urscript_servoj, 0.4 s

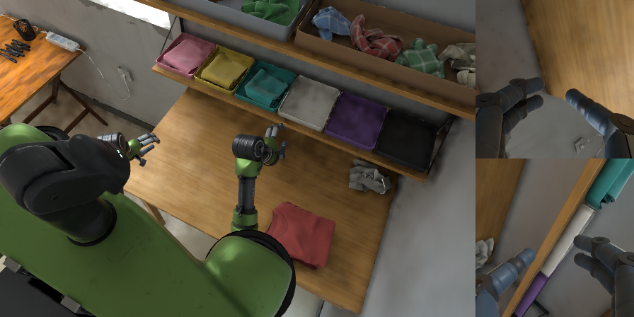R joints -25 12 120 -36 -109 -13, 620 -102 1126, 91 -4 -40, 35 56 75, 43, tips 0 -31 145, 12 29 146, -12 30 146. L joints 36 -14 127 6 -96 -56, 449 370 972, 80 -17 -57, -49 34 -80, 24, tips 0 21 145, 12 -20 146, -12 -20 147. Torso joints 687. Base. Camera 3 -237 2017, 45 22 -86, 46 -89 1
servoj([-0.4346, 0.2096, 2.0880, -0.6217, -1.9029, -0.2304]) # right
rq_move(168) # right
set_thumb([0.000, -0.031, 0.145]) # right
set_index([0.012, 0.029, 0.146]) # right
set_middle([-0.012, 0.030, 0.146]) # right
servoj([0.6326, -0.2423, 2.2183, 0.1103, -1.6791, -0.9722]) # left
rq_move(206) # left
set_thumb([0.000, 0.021, 0.145]) # left
set_index([0.012, -0.020, 0.146]) # left
set_middle([-0.012, -0.020, 0.147]) # left
set_torso([0.687])
set_base([0.000, 0.000, 0.0000])

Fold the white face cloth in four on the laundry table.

servoj([-0.3109, 0.1231, 2.1158, -0.3376, -1.8438, 0.0649]) # right
rq_move(166) # right
rq_move(205) # left
set_thumb([0.000, 0.022, 0.146]) # left
set_base([0.000, 0.000, -0.0002])
